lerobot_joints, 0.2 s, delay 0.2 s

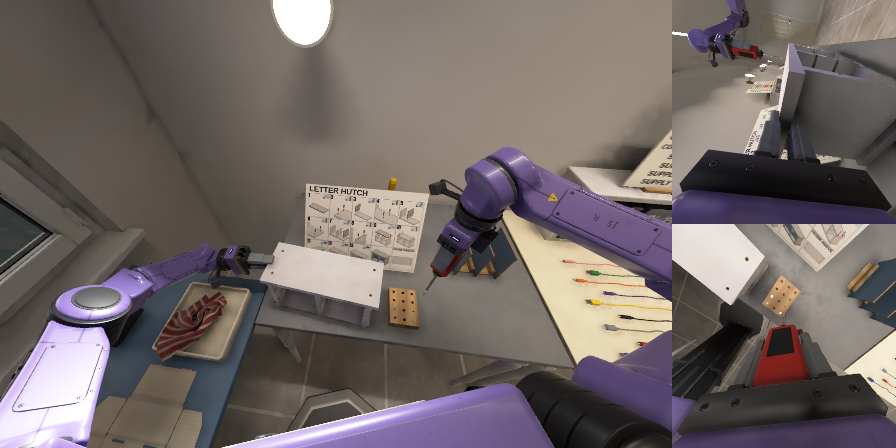R joints 125 85 73 134 61 125 -24, 354 -301 341, 0 0 -100, 49 -87 0, 46. L joints 77 28 50 49 61 -108 -7, 531 119 164, -24 -97 0, 0 0 -100, 16. Torso joints 840. Base. Head -10 48. Camera 127 -14 755, 66 -12 -74, -17 -98 0
{"right_j1.pos": 125.3, "right_j2.pos": 84.7, "right_j3.pos": 72.6, "right_j4.pos": 133.5, "right_j5.pos": 60.6, "right_j6.pos": 125.2, "right_j7.pos": -24.0, "right_grip.pos": 49, "left_j1.pos": 76.8, "left_j2.pos": 28.2, "left_j3.pos": 50.0, "left_j4.pos": 48.7, "left_j5.pos": 60.8, "left_j6.pos": -108.3, "left_j7.pos": -7.0, "left_grip.pos": 17, "t1.pos": 840.4, "forward.pos": 0.0, "left.pos": 0.0, "turn_left.pos": 0.0, "pan.pos": -10.1, "tilt.pos": 48.1}

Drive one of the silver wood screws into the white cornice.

{"right_j1.pos": 126.9, "right_j2.pos": 74.5, "right_j3.pos": 75.1, "right_j4.pos": 126.9, "right_j5.pos": 65.9, "right_j6.pos": 125.8, "right_j7.pos": -28.6, "right_grip.pos": 38, "left_j1.pos": 76.4, "left_j2.pos": 28.0, "left_j3.pos": 50.1, "left_j4.pos": 48.1, "left_j5.pos": 60.9, "left_j6.pos": -108.7, "left_j7.pos": -6.8, "left_grip.pos": 0, "t1.pos": 840.3, "forward.pos": 0.0, "left.pos": 0.0, "turn_left.pos": 0.0, "pan.pos": -10.0, "tilt.pos": 48.1}
